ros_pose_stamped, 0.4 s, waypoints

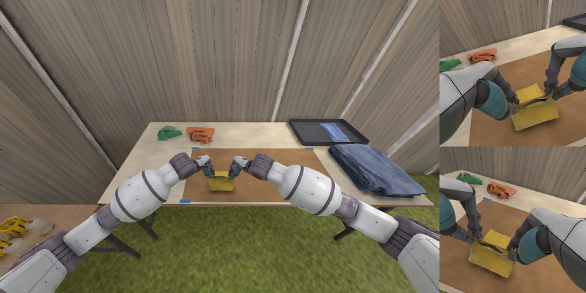R 600 -64 913, 0 35 -94, 100 1 0, 0, tips 17 49 154, 28 64 155, 6 64 155. L 603 44 915, -1 -35 -94, -100 0 0, 0, tips 18 -48 153, 30 -63 155, 6 -64 154. Base. Head 0 42. Camera 119 0 1550, 74 0 -67, 0 -100 0
right_pose: {position: {x: 0.6004, y: -0.0643, z: 0.9130}, orientation: {x: -0.694, y: -0.698, z: -0.123, w: 0.126}}
right_gripper: {position: 0.0000}
right_thumb: {thumb_x: 0.0174, thumb_y: 0.0488, thumb_z: 0.1539}
right_index: {index_x: 0.0281, index_y: 0.0640, index_z: 0.1552}
right_middle: {middle_x: 0.0061, middle_y: 0.0645, middle_z: 0.1546}
left_pose: {position: {x: 0.6025, y: 0.0439, z: 0.9155}, orientation: {x: 0.695, y: -0.697, z: 0.123, w: 0.127}}
left_gripper: {position: 0.0000}
left_thumb: {thumb_x: 0.0182, thumb_y: -0.0483, thumb_z: 0.1530}
left_index: {index_x: 0.0298, index_y: -0.0626, index_z: 0.1549}
left_middle: {middle_x: 0.0058, middle_y: -0.0639, middle_z: 0.1542}
base: {forward: 0.0000, left: 0.0000, turn_left: 0.000}
head: {pan: -0.001, tilt: 0.732}

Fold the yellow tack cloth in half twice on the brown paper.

right_pose: {position: {x: 0.6258, y: -0.0669, z: 0.8972}, orientation: {x: -0.701, y: -0.691, z: -0.093, w: 0.154}}
right_gripper: {position: 0.0005}
right_thumb: {thumb_x: 0.0249, thumb_y: 0.0791, thumb_z: 0.1418}
right_index: {index_x: 0.0280, index_y: 0.0427, index_z: 0.1459}
right_middle: {middle_x: 0.0067, middle_y: 0.0554, middle_z: 0.1501}
left_pose: {position: {x: 0.6274, y: 0.0444, z: 0.8991}, orientation: {x: 0.702, y: -0.689, z: 0.092, w: 0.152}}
left_thumb: {thumb_x: 0.0241, thumb_y: -0.0747, thumb_z: 0.1426}
left_index: {index_x: 0.0286, index_y: -0.0435, index_z: 0.1467}
left_middle: {middle_x: 0.0068, middle_y: -0.0565, middle_z: 0.1506}
head: {pan: -0.001, tilt: 0.731}
